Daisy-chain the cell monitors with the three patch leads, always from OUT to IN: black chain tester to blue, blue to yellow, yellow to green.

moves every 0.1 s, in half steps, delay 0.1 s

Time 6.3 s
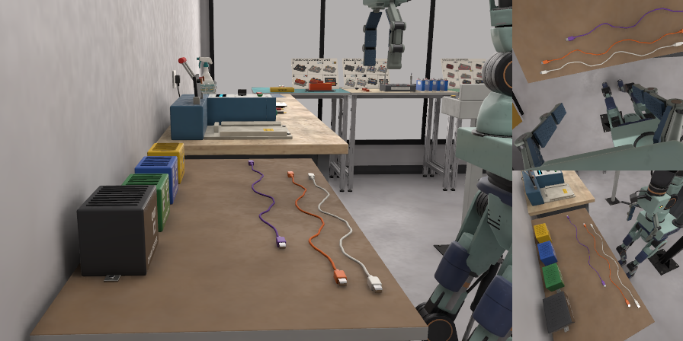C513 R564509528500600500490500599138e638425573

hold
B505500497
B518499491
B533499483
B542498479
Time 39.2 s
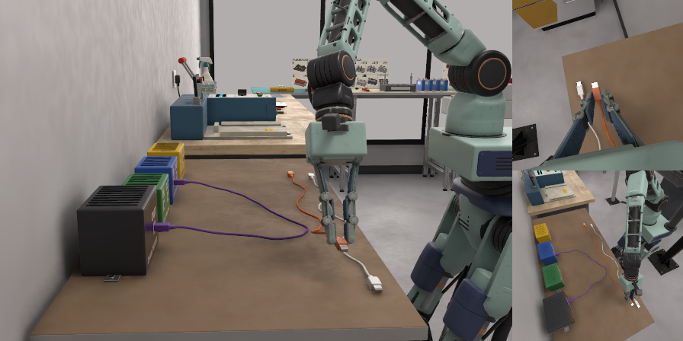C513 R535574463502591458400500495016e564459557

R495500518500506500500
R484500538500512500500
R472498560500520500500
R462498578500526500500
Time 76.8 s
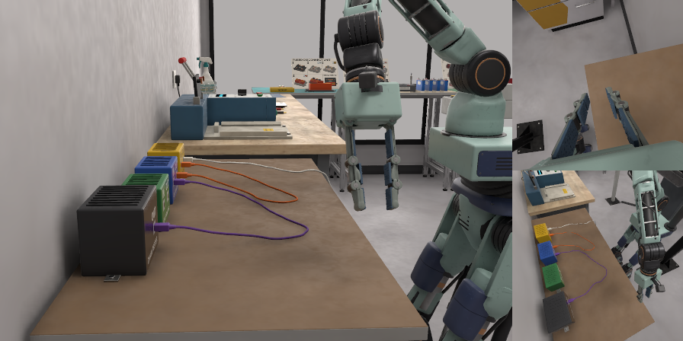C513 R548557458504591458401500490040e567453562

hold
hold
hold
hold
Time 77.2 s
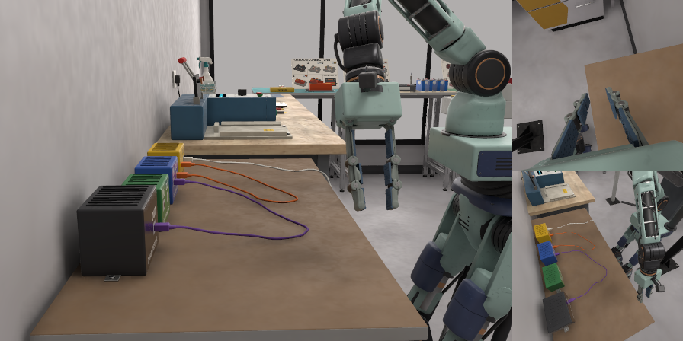C513 R548557458504591458401500490040e567453562

hold
hold
hold
hold
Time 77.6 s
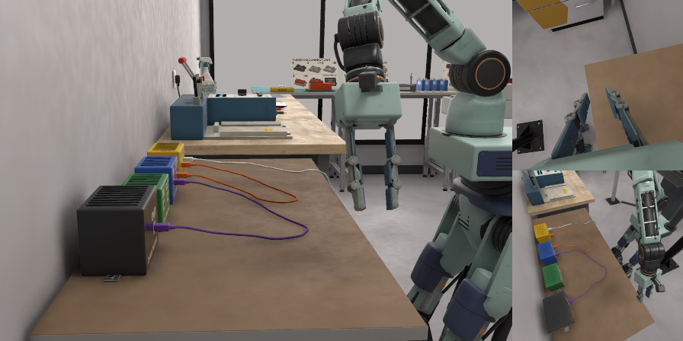C513 R548557458504591458401500490040e567453562

hold
hold
hold
hold
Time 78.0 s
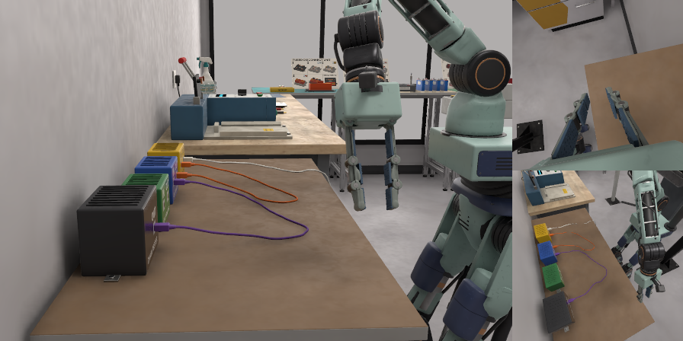C513 R548557458504591458401500490040e567453562

hold
hold
hold
hold
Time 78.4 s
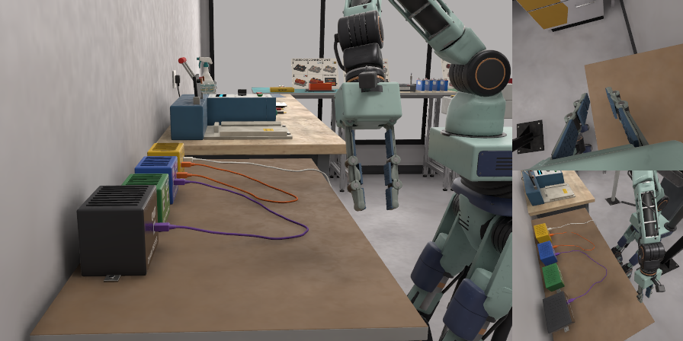C513 R548557458504591458401500490040e567453562

hold
hold
hold
hold
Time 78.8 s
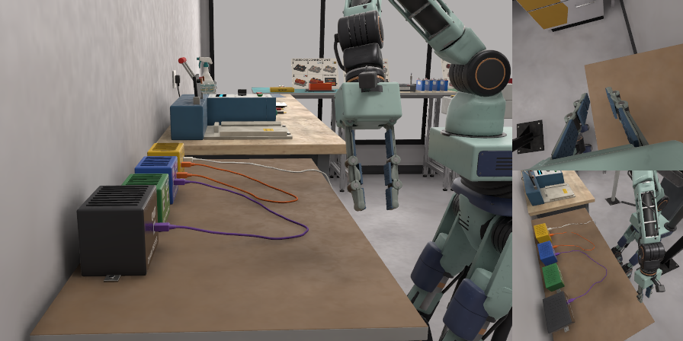C513 R548557458504591458401500490040e567453562

hold
hold
hold
hold
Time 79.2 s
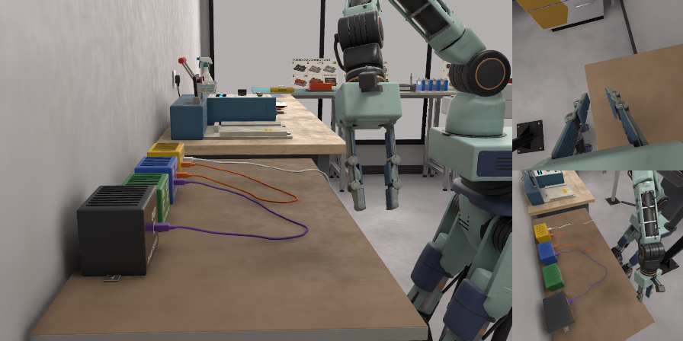C513 R548557458504591458401500490040e567453562

hold
hold
hold
hold
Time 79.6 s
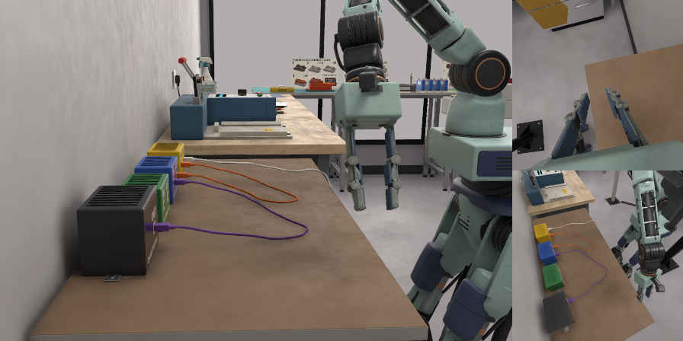C513 R548557458504591458401500490040e567453562

hold
hold
hold
hold
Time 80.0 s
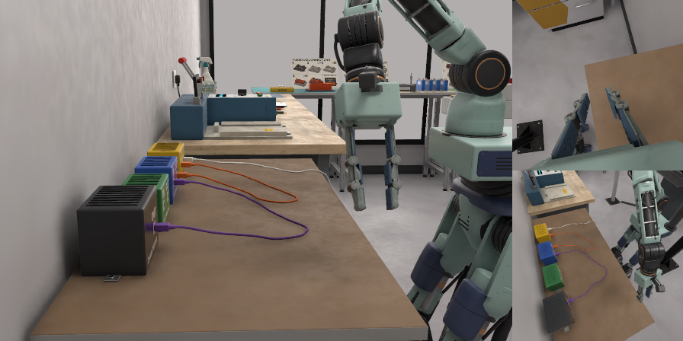C513 R548557458504591458401500490040e567453562

hold
hold
hold
hold
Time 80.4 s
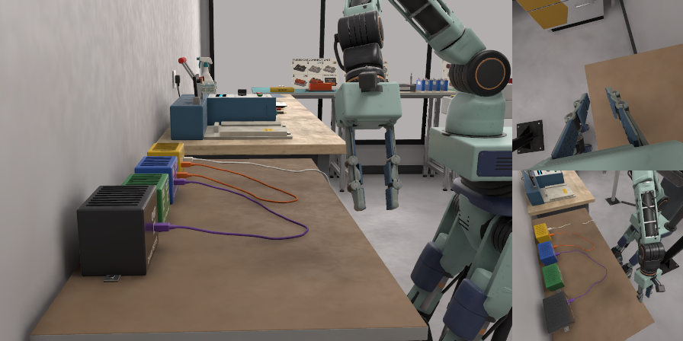C513 R548557458504591458401500490040e567453562

hold
hold
hold
hold
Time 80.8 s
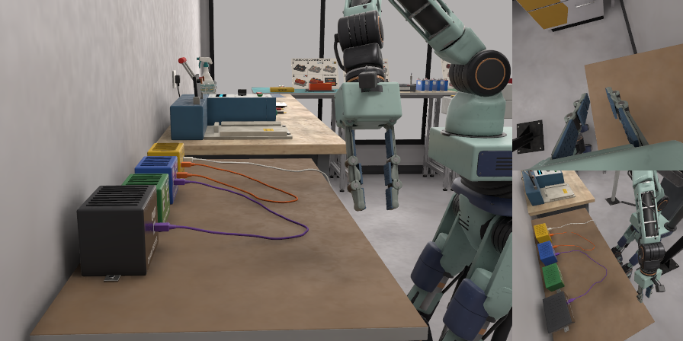C513 R548557458504591458401500490040e567453562

hold
hold
hold
hold
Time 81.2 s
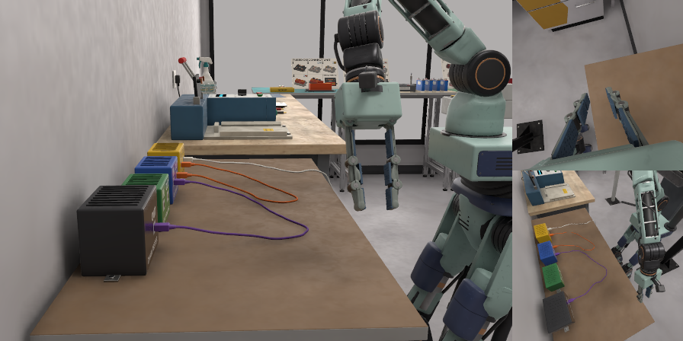C513 R548557458504591458401500490040e567453562

hold
hold
hold
hold
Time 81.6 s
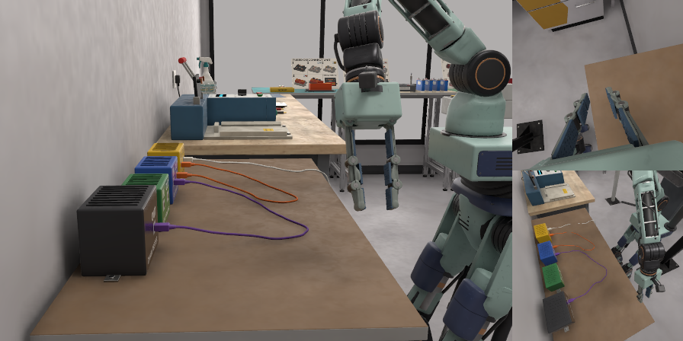C513 R548557458504591458401500490040e567453562

hold
hold
hold
hold
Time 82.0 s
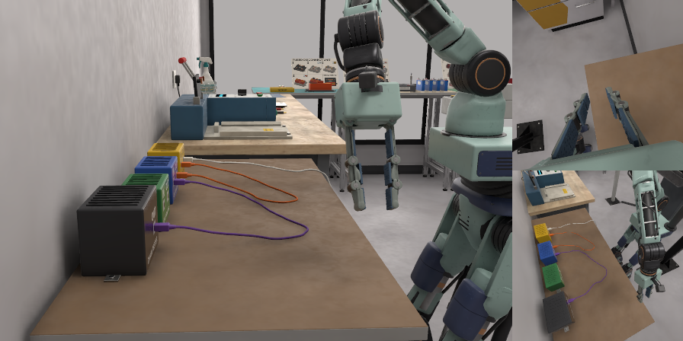C513 R548557458504591458401500490040e567453562

hold
hold
hold
hold
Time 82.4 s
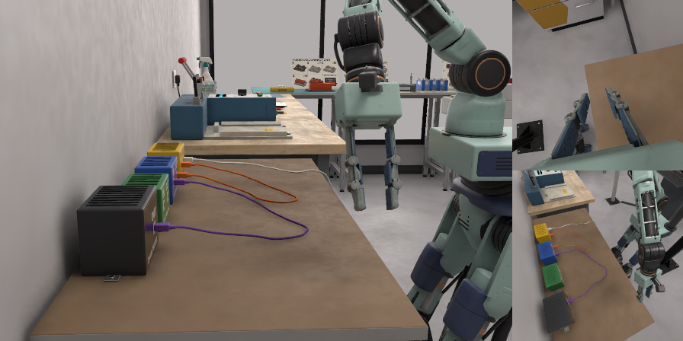C513 R548557458504591458401500490040e567453562

hold
hold
hold
hold
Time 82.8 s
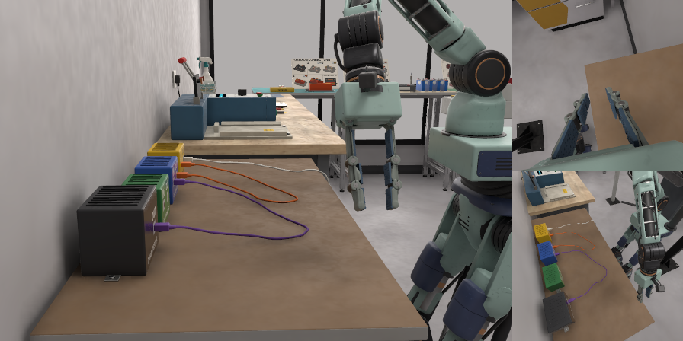C513 R548557458504591458401500490040e567453562

hold
hold
hold
hold
